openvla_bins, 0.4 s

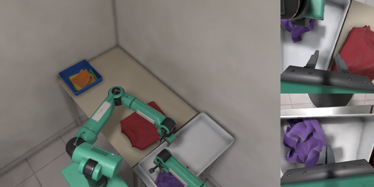R 137 490 1478, 0 62 79, -74 -52 41, 2. L 157 309 1474, 0 62 79, -71 -55 44, 50. Base. Camera 1543, 0 -61 -79

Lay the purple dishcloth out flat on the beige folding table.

126 122 118 128 128 128 13 128 128 128 128 128 128 116 128 128 128
